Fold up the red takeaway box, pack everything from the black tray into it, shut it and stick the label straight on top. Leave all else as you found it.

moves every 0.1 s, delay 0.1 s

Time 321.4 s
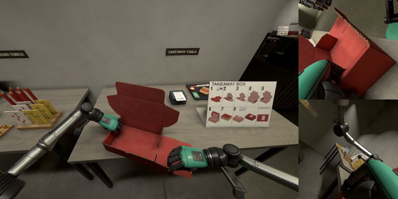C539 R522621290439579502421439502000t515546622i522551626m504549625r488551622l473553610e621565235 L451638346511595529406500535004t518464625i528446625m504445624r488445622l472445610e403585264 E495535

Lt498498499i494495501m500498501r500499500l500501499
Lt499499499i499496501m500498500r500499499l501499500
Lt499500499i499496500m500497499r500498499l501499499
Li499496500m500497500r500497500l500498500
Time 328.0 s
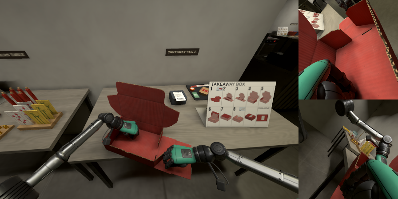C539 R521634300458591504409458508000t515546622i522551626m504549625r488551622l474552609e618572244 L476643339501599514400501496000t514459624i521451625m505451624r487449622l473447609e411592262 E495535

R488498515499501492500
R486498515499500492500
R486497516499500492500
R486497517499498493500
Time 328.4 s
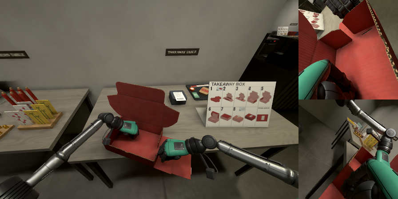C539 R516634306469595503405469508000t515546622i522551626m504549625r488551621l473552609e614575252 L476643339501599514400501496000t514459624i521451625m505451624r487449622l473447609e411592262 E495535

R486498516500495493500
R486498515500494493500
R485498515500493494500
R483499512500493495500
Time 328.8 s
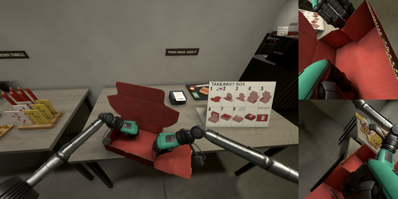C539 R511633312479598500402479500000t515546622i522551626m504549624r488551622l473552609e606580261 L476643339501599514400501496000t514459624i521451625m505451624r487449622l473447609e410592262 E495535

R482500509500493496500
R481501506500493497500
R481501504500494497500
R484500503500495497500
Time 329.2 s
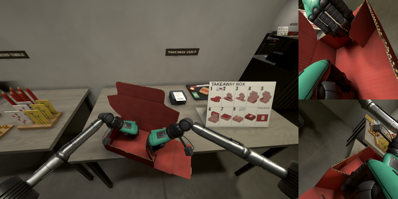C539 R503633315484599499402484490000t515546622i522551626m504549624r488551622l473552609e598584269 L476643339501599514400501496000t514459624i521451625m505451624r487449622l473447609e411592262 E495535

R489500502500496498500
R494501501
hold
hold
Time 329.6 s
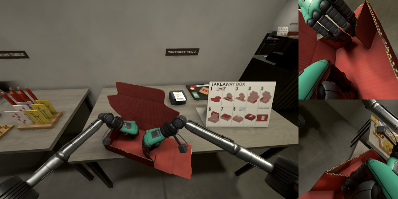C539 R500633315486599498402486486000t515546622i522551626m504549624r488551622l473552609e595585271 L476643339501599514400501496000t514459624i521451625m505451624r487449622l473447609e411592262 E495535

hold
hold
R500500502
R500501503
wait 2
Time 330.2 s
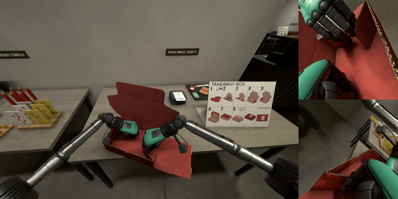C539 R500633315486599498402486486000t515546622i522551626m504549624r488551622l473552609e595585271 L476643339501599514400501496000t514459624i521451625m505451624r487449622l473447609e411592262 E495535

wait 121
R503499501500501500500
R506497500500503501500
R510495499500504502500e514492493
R513494499499505503500
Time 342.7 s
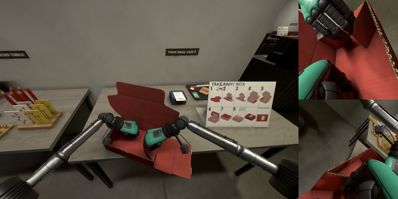C539 R503631314484599499402484490000t515546622i522551626m504549624r488551622l473552609e599583269 L476643339501599514400501496000t514459624i521451625m505451624r487449622l473447609e411592262 E495535

R514493499499506503500
R514493498500506503500
R515492497500506503500
R516492495499506504500
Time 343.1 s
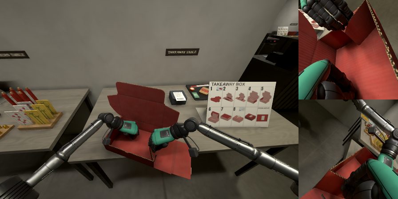C539 R509628313479598501402479499000t515546622i522551626m504549624r488551622l473552609e606579263 L476643339501599514400501496000t514459624i521451625m505451624r487449622l473447609e411592262 E495535

R517489493499507505500
R518487491500508507500t504522489
R522489489501508508500t503515493i498489495m500497498r500501500l500502500
R527493487501507509500t501503499i499497498m500502500r500503500l500503500
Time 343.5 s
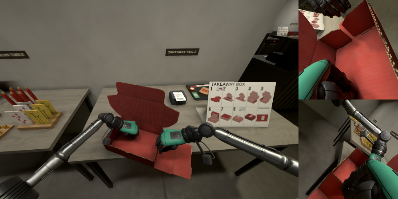C539 R517622308470595504405470510000t515546623i522551626m504549624r488551622l473553609e617569253 L476643339501599514400501496000t514459624i521451625m505451624r487449622l473447609e411592262 E495535

R530500486501506509500t501491502i500508501m500509501r500507500l499508500
R532505487501506510500t500490502l500505500
R529507490501505508500t500492502i500504500l500504500
R520506495501503505500t500493500i499504499m500505500r500504500l500504500
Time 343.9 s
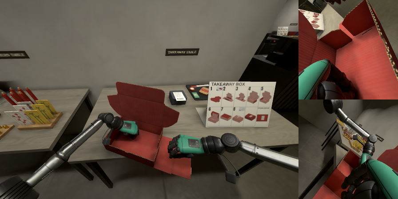C539 R529622303459591509411458517004t515538624i522558626m504557625r488557622l473559609e623557245 L476643339501599514400501496000t514459624i521451625m505451624r487449622l473447609e411592263 E495535

R512504497500501503500t500496500
R509503497500501503500
R509503497500502503500i500501500
R509503498500502502500
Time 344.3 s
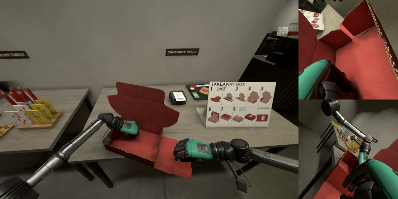C539 R535624300454588511414452519012t515533624i521561625m504560625r488561622l473563609e626548243 L476643339501599514400501496000t514459624i521451625m505451624r487449622l473447609e411592262 E495535

R509502498501501502500e502492498
R508502497501501503500e501501490
R509503496500502503500r500501500l500501500e501508482
R518504493501503505500t500498500i500502500m500503500r500503500l500503500
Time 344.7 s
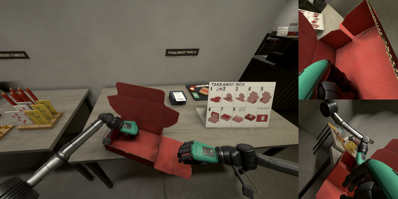C539 R538625299451586513416449520013t515533624i521561625m504560625r488561622l473563609e626547241 L476644339501599514400501496000t514459624i521451625m505451624r487449622l473447609e411592262 E495535

R531508488502505509500t500499500i500501500m500501500r500501500l500501500e491533439
R538513484502506510500t500494500i500506500m500506500r500506500l500505500e483537434
R535518483501505509500t500498500i500502500m500502500r500502500l500502500e478535448
R528526487500503506500t500495500i500505500m500505500r500505500l500505500e477534466
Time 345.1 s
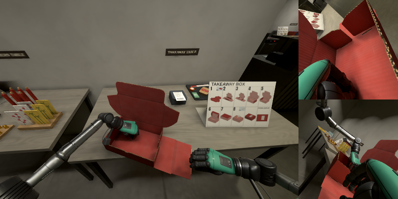C539 R553629292441578521426437525021t515529624i521565625m504565625r488565622l473567610e619561214 L476643339501599515400501496000t514459624i521451625m505451624r487449622l473447609e410592263 E495535

R520534492t500495500i500505500m500505500r500504500l500504500e477537481
R517539495t500494500i500505500m500505500r500505500l500505500e475539490
R518541495t500495500i500505500m500505500r500505500l500505500
R516540496t500496500r500504500l500504500
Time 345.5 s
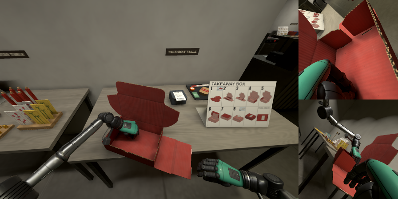C539 R562645288439576522428435525032t515524624i521570625m504570625r488571622l473572610e610576208 L476643339501599514400501496000t514459624i521451625m505451624r487449622l473447609e411592262 E495535

R512539497t500492500i500508500m500508500r500508500l500508500
R507536499t500490500i500510500m500510500r500510500l500510500
R502534501
R496530503
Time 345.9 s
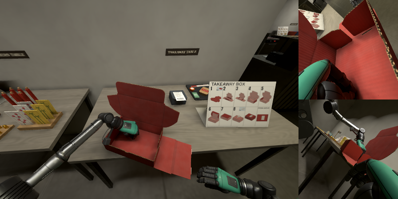C539 R565661287439576522428435525051t514514625i521580625m504580625r488581622l473583610e604586213 L476643339501599514400501496000t514459624i521451625m505451624r487449622l473447609e410592262 E495535

R491524505
R482514508
R473505510
R469501511500500500500e494506503
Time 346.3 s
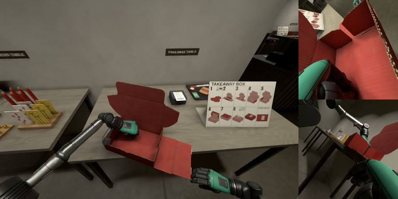C539 R560668289439576521428435525054t514513624i521581625m504581625r488582622l473584610e600591217 L476643339501599514400501496000t514459624i521451625m505451624r487449622l473447609e410592262 E495535

R468501511
R473501511
R480501509
R488500506
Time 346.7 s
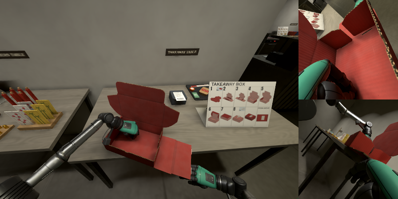C539 R547668294439576521428435525054t514513624i521581625m504582625r488582622l473584610e597594218 L476643339501599514400501496000t514459624i521451625m505451624r487449622l473447609e411592262 E495535

hold
R499500501
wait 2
R500497501
R501493500
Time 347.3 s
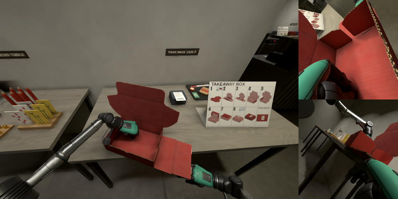C539 R545668294439576521428435525054t514513624i521581625m504582625r488582622l473584610e596595219 L476643339501599514400501496000t514459624i521451625m505451624r487449622l473447609e411592262 E495535

R501487500
R501482500
R501480500e512488493
R502479501
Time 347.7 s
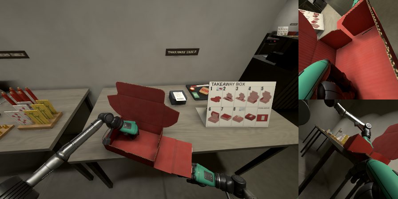C539 R546662294439576521428436525054t514513624i521581625m504582625r488582622l473584610e600590215 L476643339501599514400501496000t514459624i521451625m505451624r487449622l473447609e411592262 E495535

R501480501
R500481502
R499481503
R498481505
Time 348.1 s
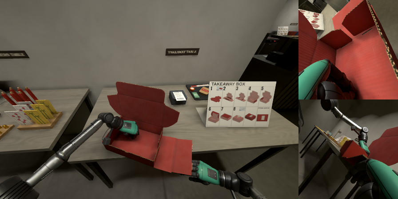C539 R546653294439577521428436525053t514513624i521581625m504581625r488582622l473584610e604586213 L476643339501599514400501496000t514459624i521451625m505451624r487449622l473447609e410592262 E495535

R497481506
R496480506e509490500
R495480506
R493481507
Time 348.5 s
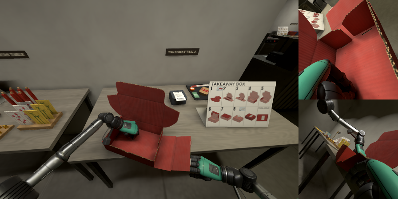C539 R545644296439577521428436525053t514513624i521581625m504581625r488582622l473584610e607582212 L476643339501599514400501496000t514459624i521451625m505451624r487449622l473447609e410592262 E495535

R492482508
R492483508
R492483508
R492484509m500501500
